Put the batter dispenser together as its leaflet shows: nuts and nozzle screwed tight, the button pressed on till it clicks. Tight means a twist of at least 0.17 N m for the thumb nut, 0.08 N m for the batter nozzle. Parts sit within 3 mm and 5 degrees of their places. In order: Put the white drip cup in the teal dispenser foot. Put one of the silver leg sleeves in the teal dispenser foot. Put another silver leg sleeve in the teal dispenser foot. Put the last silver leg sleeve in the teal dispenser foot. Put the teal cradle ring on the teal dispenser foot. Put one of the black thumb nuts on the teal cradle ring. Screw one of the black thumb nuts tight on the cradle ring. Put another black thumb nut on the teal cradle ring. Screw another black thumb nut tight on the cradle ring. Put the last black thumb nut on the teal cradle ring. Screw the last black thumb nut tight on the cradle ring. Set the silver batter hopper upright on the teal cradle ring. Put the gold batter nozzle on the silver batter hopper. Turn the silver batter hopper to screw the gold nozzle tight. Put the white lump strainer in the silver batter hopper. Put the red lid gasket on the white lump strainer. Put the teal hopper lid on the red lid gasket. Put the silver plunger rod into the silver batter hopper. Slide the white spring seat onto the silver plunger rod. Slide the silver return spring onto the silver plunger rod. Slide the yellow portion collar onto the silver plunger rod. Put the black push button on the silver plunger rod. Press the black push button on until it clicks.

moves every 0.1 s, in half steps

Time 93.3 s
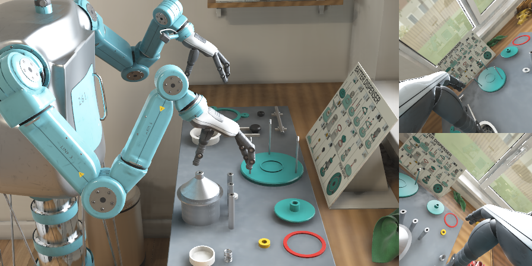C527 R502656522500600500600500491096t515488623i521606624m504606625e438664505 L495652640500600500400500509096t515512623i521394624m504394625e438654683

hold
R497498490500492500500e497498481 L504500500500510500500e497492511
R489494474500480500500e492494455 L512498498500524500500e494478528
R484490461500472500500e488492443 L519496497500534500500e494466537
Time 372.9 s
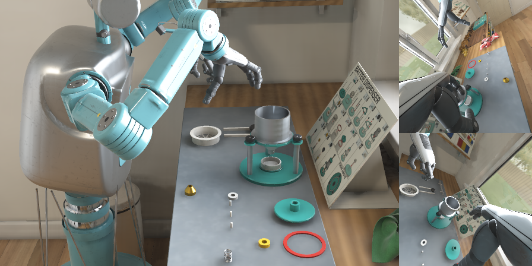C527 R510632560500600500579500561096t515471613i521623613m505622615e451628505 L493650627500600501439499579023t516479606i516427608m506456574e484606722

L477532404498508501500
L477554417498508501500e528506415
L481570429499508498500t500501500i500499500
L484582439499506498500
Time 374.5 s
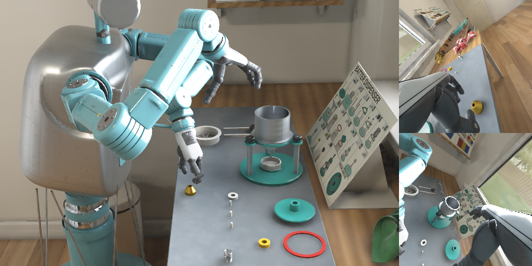C527 R509632560500600500579500561096t515471613i521623613m505622615e451628505 L482704583500600500454500589027t517482606i516424608m506456574e496644673

L500500500500500500500
hold
hold
L499518503e497526504
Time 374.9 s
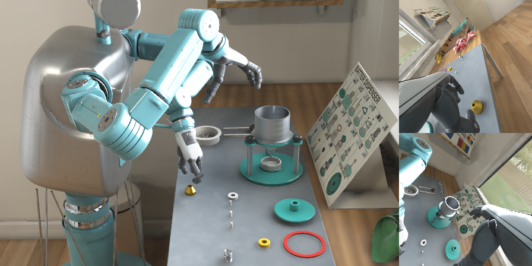C527 R509632560500600500579500561096t515471613i521623613m505622615e451628505 L482704583500600500454500589027t517482606i516424608m506456574e496644673

L499538503e494554505
L500546500e491564505
L501542497e488562504
L501538497e487558505
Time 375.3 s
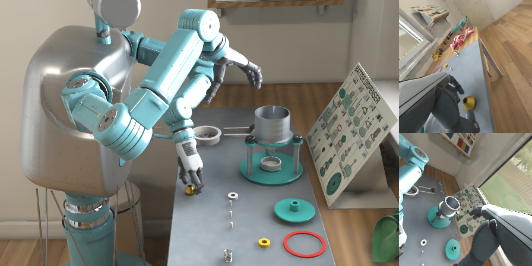C527 R510632560500600500579500561096t515471613i521623613m505622615e451628505 L482714583500600500454500589027t517482606i516424608m506456574e494656674

L500532500e488550507
L501518502e491530505
L498510501
Lt500495500i500506500
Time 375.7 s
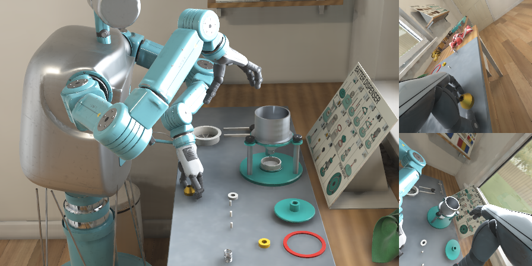C527 R509632560500600500579500561096t515471613i521623613m505622615e451628505 L482716583500600500453500588027t517482606i516424607m506456574e493663675

Lt501489500i501511501
Lt501489500i501511501
Lt501492500i501511501
Lt499505500i500499500
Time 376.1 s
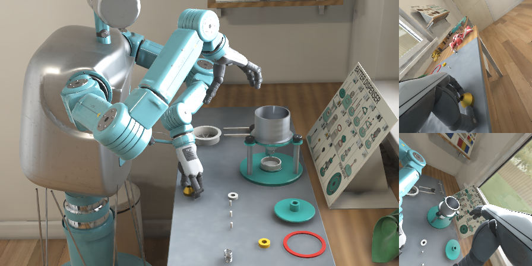C527 R509632560500600500579500561096t515471613i521623613m505622615e451628505 L482716582500600499454501589015t517474607i517433608m506456574e493663675

Lt499503498i500501498m500500498
Lt500500498i501503497m500500497
Lm500500497
Lt501496499i501505499m500500497
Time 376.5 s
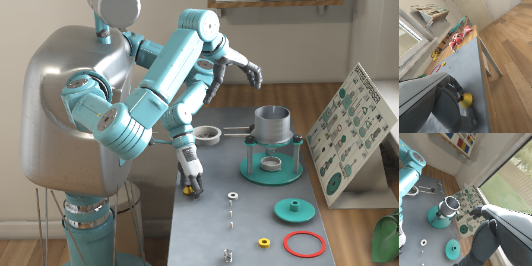C527 R509632560500600500579500561096t515471613i521623613m505622615e451628505 L482717583500600500454500589016t516476605i518434606m506456571e493663675

Lt501496500i501505500m500500497
Lm500500497
Li501506499m500500497
Lm500500497
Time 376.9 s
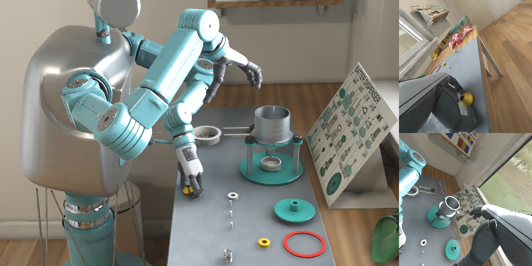C527 R509632560500600500579500561096t515471613i521623613m505622615e451628505 L482716583500600500454500589015t517475607i518434607m506456567e493663675

Lm500500497
hold
Lm500500497
hold
hold
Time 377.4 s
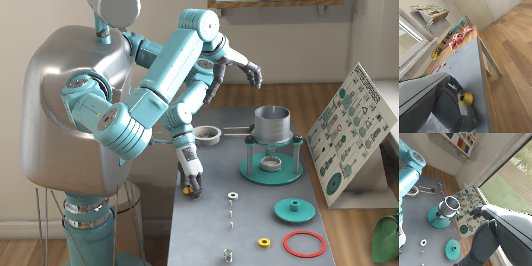C527 R509632560500600500579500561096t515471613i521623613m505622615e451628505 L482716583500600500454500589015t517475607i518434607m506456564e493663675

L500496500
L500488500e498508501
L501472497t499498498m500499499e496512502
L499462498t499500499i500504499m500499500e499500498
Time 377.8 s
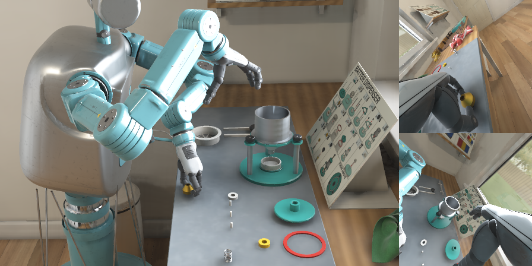C527 R510632560500600500579500561096t515471613i521623613m505622615e451628505 L482714582500600500454500589015t518475607i518434608m506456563e492664675

L500460500i500503499m500500502
L500466500t499500499
L500480500m500501503
L500492500
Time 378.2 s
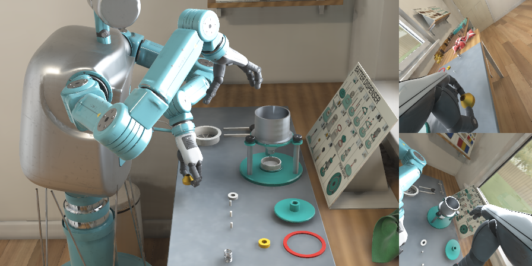C527 R510632560500600500579500561096t515471613i521623613m505622615e451628505 L482707582500600500454500589016t517476606i517434608m506456565e493662674

Lt500498499i501504498
L500500500m500499499
Lt500497499i501505498m500499498
Lt500496498
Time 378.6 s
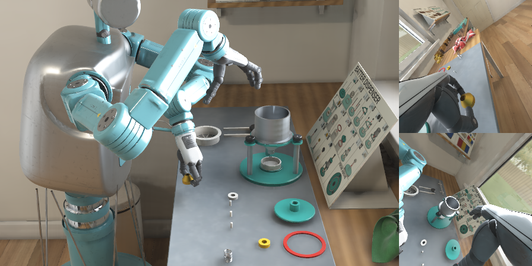C527 R510632560500600500579500561096t515471613i521623613m505622615e451628505 L482707583500600500454500589015t517475607i518434608m506455565e493662674

Li501506498m500500498
L499500498
hold
hold
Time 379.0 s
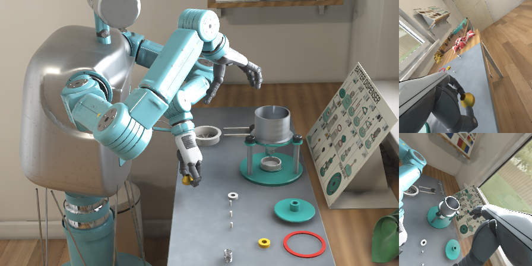C527 R510632560500600500579500561096t515471613i521623613m505622615e451628505 L482707582500600500454500589015t517475607i518434608m506455563e493662674

hold
Ri499499501m500499501
Rt500504503i498495504m499488503
Rt502508506i496489508m500445495
Rt501513508i495485509m501430475
Rt500513507i496487507m502441461
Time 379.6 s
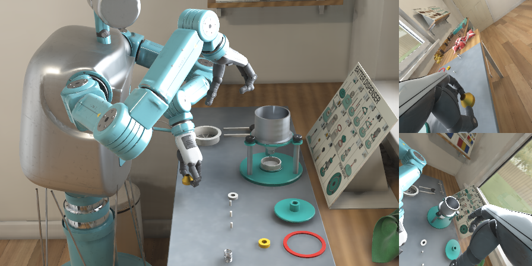C527 R510632560500600500579500561090t516481620i517611621m504560602e451628505 L482707582500600500454500589015t517475607i518434608m506455563e493662674

Rt501509505
Rt499505502m501492484
Rm500498493
Rm500499495
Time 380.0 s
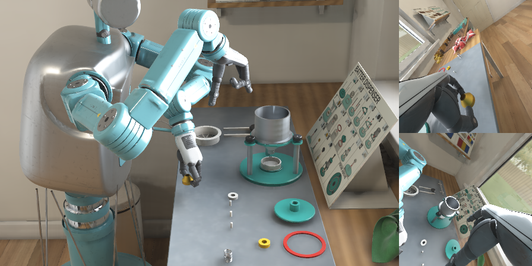C527 R510632560500600500579500561073t515487623i515606624m506545577e451628505 L482707582500600500454500589015t517475607i518434608m506455563e493662674

Rm500499496 L507494512498500496500
L518480531493502490500
L531466551486504482500
L542454566483504477500
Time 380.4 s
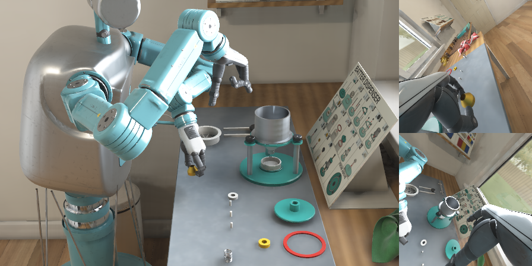C527 R510632560500600500579500561072t515488623i515606624m506544574e450628505 L487702590509599493456510589015t517475607i518434608m506455563e495661682

R503500514504500500500t500502501i500498501 L545446573482504474500
R511502537512498501500t500507502i500493502m500500498 L545444573482504474500e504478606
R520504564519496501500t500504501i500496501m500499500 L546444575482506474500e494478609
R524504585523494501500t500504501m500500501 L547446577482506474500e483482613
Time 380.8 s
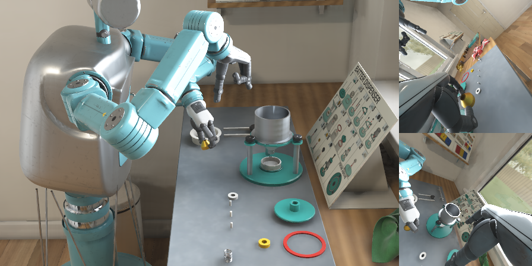C527 R512633570500600510578494562063t515493624i516597626m506543574e454628506 L498690605528594479463531588015t517475607i518434608m506455563e496657705

R528504596527494499500t500508502i500496501m500500499 L546448575482504474500t499499499i501505498e473488611
R529506602529494499500t500502500i500503499m500501500 L545448573481504472500t499500499e464488607
R529508602530492500500t500503500i500501499 L547448572481504472500t499501499i500504498m500500502
R527506603530492500500t500500499m500500501 L550446573480504474500i500503498
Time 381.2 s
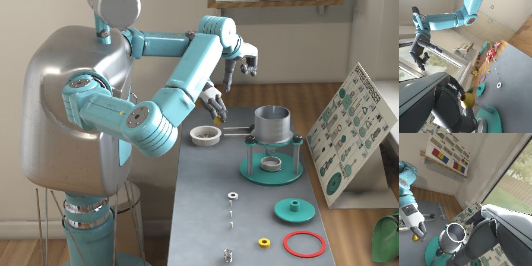C527 R518634592498596530575482564057t516497625i516594627m506544574e464630512 L508678620545582465474550583016t516476607i518435607m506456564e488654728

R528504605529494499500t499502499i499497498 L551448575480506474500m500500503
R528506605529494499500t499503499i499497498 L549446576481506472500t500499499
R530508604530494500500t500508500i500496498e547522546 L549448576481504472500t500498499
R529508602530494500500t500505500i500500499e543522547 L549450576480504474500t500497499i501503499
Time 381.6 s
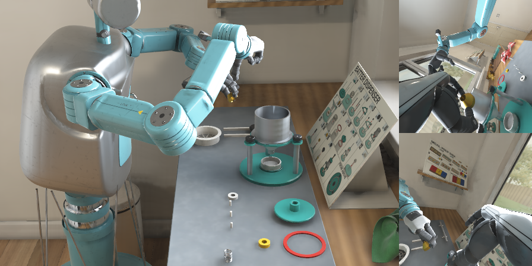C527 R524635615496587548572469562050t515502624i515590625m506544574e474635521 L519666636558566452488565575016t516476606i518435607m506455566e474653746

R526506601529494499500t500505500i500495500 L550450578480504474500i501504499m500500498
R527508603529494499500t500504500i500494500 L553450579479504473500t500497499
R527510603530494500500t500509500 L552452577481506472500t500497499i501506498m500500497
R525510600529494499500t500505500i500495500 L550452573482506474500i501505498
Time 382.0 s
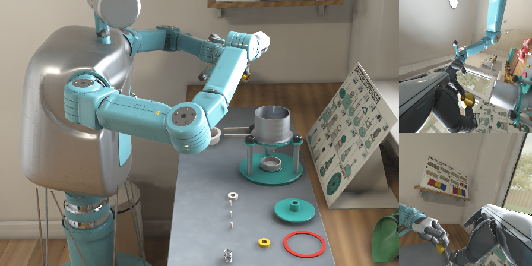C527 R530636638493576565569456558040t515509624i515584625m506544574e483641534 L530655652567545441505576565015t517475607i518434608m506455564e462655755

R521508588526496498500t500504500i500495500 L542456564483504477500t500497498i501506497
R518504569520496499500t500503500i500495500e522522550 L533464550485502481500
R513502545513498500500t500503500i500496500e513512534 L521476532491502487500
R506500520t500503500e506506515 L509488513
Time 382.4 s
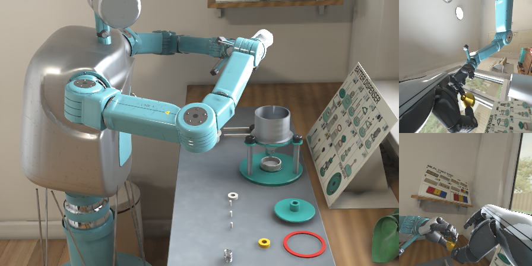C527 R533637651492567574567449554033t515513624i515579625m506544574e488647545 L537648661570532437516580558015t517475607i518434607m506455563e458659756

Rt500501500i500498500e499502503
Rt501507499i501492499m500500498 Lt499498498i500505498
R502500499t500501500i500499500m500499500 Lt499500499i500504499
Rt500501500i500502500 Li500503499m500500501
